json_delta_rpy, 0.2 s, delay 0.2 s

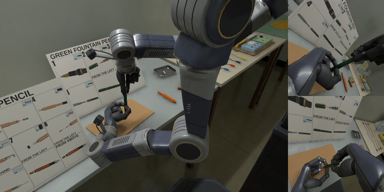R 409 167 174, -8 10 -99, 70 -70 -13, 4, tips 14 37 124, 24 54 125, 6 58 125, -10 43 56, -22 42 51. L 408 159 98, 3 -100 6, -99 -3 10, 0, tips 18 -35 106, 19 -55 108, 6 -45 63, -10 -43 57, -20 -38 54. Base. Camera -101 520 611, 60 -53 -60, -66 -75 0

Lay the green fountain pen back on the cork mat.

{"right": {"grip": 0.14, "thumb": {"thumb_x": -0.1, "thumb_y": -3.9, "thumb_z": 0.0}, "index": {"index_x": 0.3, "index_y": 3.3, "index_z": 0.2}, "middle": {"middle_x": 0.0, "middle_y": 3.4, "middle_z": 0.2}}}
